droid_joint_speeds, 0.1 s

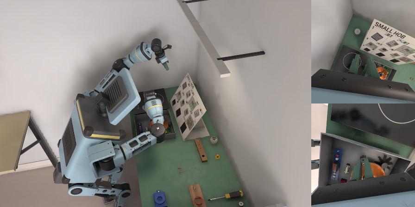R joints 123 -6 -81 79 89 -95 -24, 465 124 80, -2 7 -100, 95 32 1, 8. L joints 152 25 -84 49 91 -105 25, 663 270 353, 29 -1 -96, 0 -100 1, 22. Torso joints 307. Base. Camera 122 -1174 1454, 21 70 -68, 93 -35 -8

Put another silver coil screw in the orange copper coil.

[-0.09, -0.02, -0.06, -0.03, -0.08, 0.06, -0.02, 0.95, 0.00, 0.00, 0.00, -0.01, 0.00, 0.00, 0.00, 0.80, 0.000, 0.000, 0.000, 0.00]
